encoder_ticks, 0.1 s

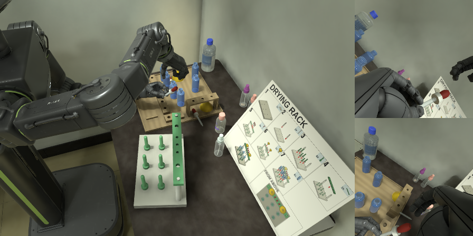R joints 115 25 -105 95 89 -69 74, 543 -23 247, -19 12 -97, 98 1 -19, 44, tips 13 11 105, 20 67 105, 6 68 105, -9 34 55, -18 33 50. L joints 2 11 -27 111 -13 -8 120, 516 5 143, 42 -89 20, -90 -43 -1, 0, tips 13 -33 104, 19 -45 104, 5 -47 105, -9 -35 50, -18 -34 46. Torso joints 638. Base. Camera 383 -762 875, 15 65 -75, 97 -24 -1
3352,2331,855,3133,3059,1264,2890,44,13,11,105,20,67,105,6,68,105,-9,34,55,-18,33,50,2066,2176,1742,3311,1900,1958,3409,0,13,-33,104,19,-45,104,5,-47,105,-9,-35,50,-18,-34,46,638,0,0,2048

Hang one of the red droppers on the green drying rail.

3321,2337,864,3045,3145,1243,2864,44,13,11,105,20,67,105,6,68,105,-9,34,54,-18,33,49,2066,2176,1742,3312,1900,1958,3409,0,12,-35,103,19,-45,104,5,-45,104,-9,-35,50,-17,-34,45,638,0,0,2048
